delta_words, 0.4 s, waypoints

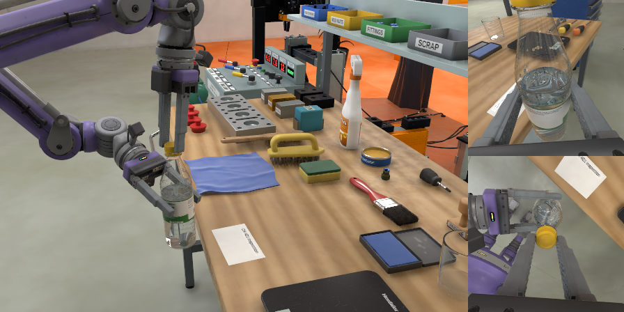R -122 306 740, -11 99 -12, 76 0 -65, 31. L -110 430 732, 69 35 -63, -67 0 -74, 59. Camera 1415, -1 41 91, 100 2 0

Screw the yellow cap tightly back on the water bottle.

R down 2 near 1 cw 1 close 31 L left 1 up 2 away 1 ccw 1 close 10
